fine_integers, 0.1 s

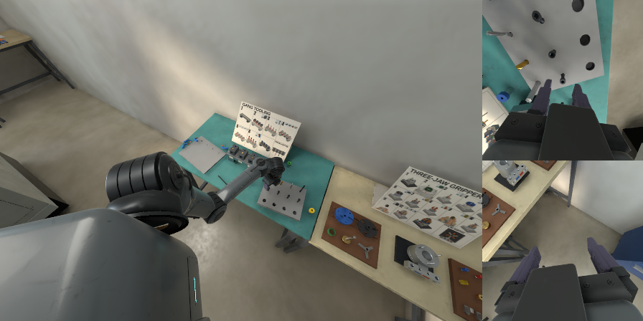R 531 -294 1105, 61 -11 -79, -4 -99 11, 94. L 434 423 953, 0 0 -100, -93 -38 0, 43. Base. Head 76 56. Camera 177 69 1800, 14 55 -83, 97 -24 0
53118,-29425,110468,28603,-62,9729,9400,43441,42261,95298,26073,-17494,-53,4287,0,0,0,13270,9715

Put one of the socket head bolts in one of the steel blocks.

53134,-29418,110478,28603,-62,9733,9400,43521,42240,93804,26080,-17504,-32,2886,3,-2,0,13261,9715
